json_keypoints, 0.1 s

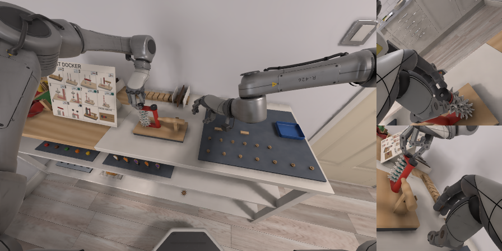R 577 -52 134, 31 28 -91, 66 62 42, 40, tips 14 23 134, 26 79 135, 7 79 136, -11 43 71. L 630 219 159, 0 0 -100, 96 -27 0, 20, tips 15 -31 134, 26 -68 135, 6 -67 135, -11 -47 60. Base. Head 0 46. Camera 137 0 529, 70 0 -72, 0 -100 0
{"right": {"points": [539.4, -86.4, 242.9, 557.0, -71.0, 121.5, 596.4, -33.9, 146.5], "thumb": [14.0, 22.8, 134.2], "index": [25.9, 78.8, 135.4], "middle": [6.7, 78.6, 135.8], "ring": [-10.8, 43.1, 71.3]}, "left": {"points": [630.2, 219.6, 279.0, 649.8, 213.6, 159.0, 611.0, 224.5, 158.9], "thumb": [15.3, -30.9, 133.9], "index": [26.2, -67.9, 135.4], "middle": [6.2, -66.9, 134.9], "ring": [-11.5, -46.6, 60.3]}, "base": [0.0, 0.0, 0.000], "head": [0.002, 0.797]}

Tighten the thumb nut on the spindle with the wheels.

{"right": {"points": [539.6, -86.1, 242.8, 557.1, -70.9, 121.3, 596.7, -33.5, 146.5], "thumb": [14.1, 22.3, 134.2], "ring": [-10.8, 43.1, 71.4]}, "left": {"points": [630.3, 219.3, 279.1, 642.3, 214.6, 159.1, 618.2, 222.9, 159.1], "thumb": [16.3, -58.4, 124.4], "index": [23.5, -52.4, 129.4], "middle": [6.1, -54.9, 129.9], "ring": [-11.5, -46.7, 60.3]}, "base": [0.1, 0.2, 0.000], "head": [0.003, 0.797]}
